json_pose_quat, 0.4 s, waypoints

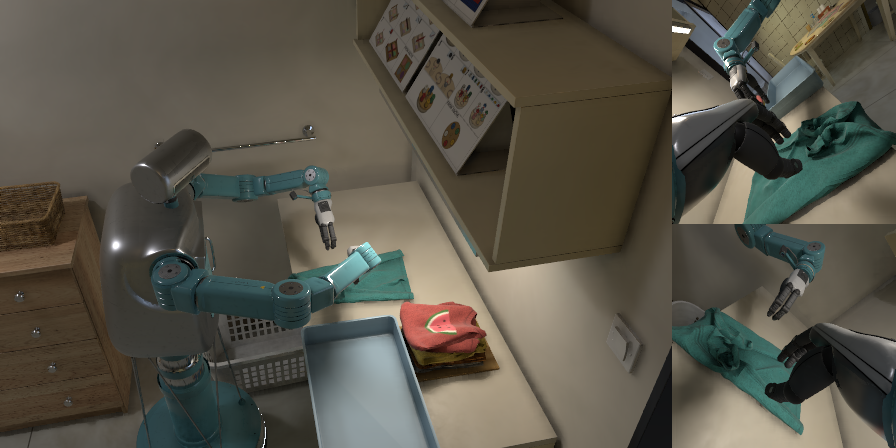R 575 -65 148, 2 18 -98, 13 98 18, 39, tips 15 20 124, 21 74 125, 4 73 125. L 525 126 130, 2 -23 -97, -11 97 -24, 37, tips 14 -21 125, 21 -73 126, 4 -73 126. Base. Camera 270 -1426 1378, 15 79 -60, 98 -21 -3
{"right": {"position": [0.575, -0.065, 0.148], "rotation": [0.006, 0.066, 0.994, 0.090], "gripper": 0.039, "thumb": [0.015, 0.020, 0.124], "index": [0.021, 0.074, 0.125], "middle": [0.004, 0.073, 0.125]}, "left": {"position": [0.525, 0.126, 0.130], "rotation": [0.004, -0.056, 0.991, -0.118], "gripper": 0.037, "thumb": [0.014, -0.021, 0.125], "index": [0.021, -0.073, 0.126], "middle": [0.004, -0.073, 0.126]}, "base": [0.000, 0.000, 0.000]}

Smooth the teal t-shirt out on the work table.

{"right": {"gripper": 0.038}, "left": {"position": [0.573, 0.188, 0.147], "rotation": [0.004, -0.070, 0.993, -0.090], "thumb": [0.015, -0.020, 0.125]}}
